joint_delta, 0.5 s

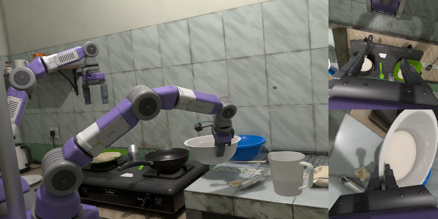R joints 33 38 -5 58 20 66 5, 552 -463 126, 41 34 -85, 65 55 53, 13. L joints -31 27 3 60 -18 104 31, 428 40 365, 0 0 -100, 0 100 0, 94. Torso joints 205. Camera -571 -963 459, 83 54 -12, 53 -84 -11

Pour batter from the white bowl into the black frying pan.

R383414473593430482615487 L500499500502500499500500
